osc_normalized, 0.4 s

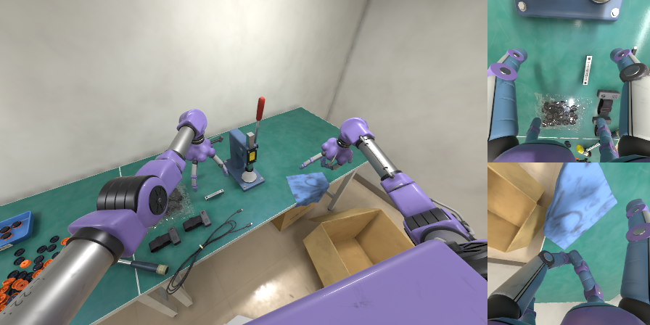R 593 -638 130, 24 -5 -97, 96 -16 25, 0, tips 0 0 173, 132 0 168, 15 -3 169, -132 0 168. L 736 -40 148, 0 0 -100, -49 -87 0, 195, tips 0 110 179, 110 0 179, 0 -110 179, -110 0 179. Camera 98 -27 784, 68 -23 -69, -32 -95 0

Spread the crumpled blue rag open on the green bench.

[0.008, 0.038, -0.043, 0.012, 0.035, 0.222, -0.04, 0.000, -0.336, 0.022, 0.089, 0.000, -0.065, -0.030, 0.358, 0.019, -0.092, 0.000, -0.071, 0.000, 0.000, 0.000, 0.000, 0.000, 0.000, -1.00, 0.000, 0.000, 0.000, 0.000, 0.000, 0.000, 0.000, 0.000, 0.000, 0.000, 0.000, 0.000]
